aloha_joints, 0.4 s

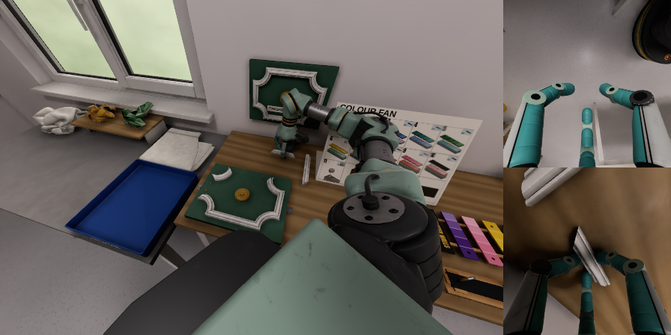R joints 53 70 -53 83 -137 110 89, 450 -541 16, 0 1 -100, 44 90 1, 26, tips 0 -19 146, 21 12 147, -18 9 145. L joints 90 61 -93 75 -122 104 -141, 524 481 72, 0 0 -100, -54 -84 0, 45, tips 0 30 147, 26 -15 146, -26 -15 146. Torso joints 306. Base. Head -39 47. Camera 87 -51 541, 53 -43 -73, -63 -78 0
[1.564, 1.065, -1.630, 1.317, -2.127, 1.815, -2.454, 0.31, 0.000, 0.030, 0.147, 0.026, -0.015, 0.146, -0.026, -0.015, 0.146, 0.926, 1.230, -0.921, 1.441, -2.386, 1.912, 1.550, 0.18, 0.000, -0.019, 0.146, 0.021, 0.012, 0.147, -0.018, 0.009, 0.145, 0.306, 0.000, 0.000, 0.000, -0.684, 0.821]

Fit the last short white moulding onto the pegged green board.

[1.564, 1.065, -1.630, 1.317, -2.127, 1.815, -2.454, 0.32, 0.000, 0.031, 0.146, 0.026, -0.015, 0.146, -0.027, -0.015, 0.146, 1.065, 1.248, -0.954, 1.484, -2.434, 2.072, 1.502, 0.08, 0.000, -0.016, 0.145, 0.013, 0.008, 0.144, -0.015, 0.012, 0.144, 0.306, 0.000, 0.000, 0.000, -0.684, 0.821]
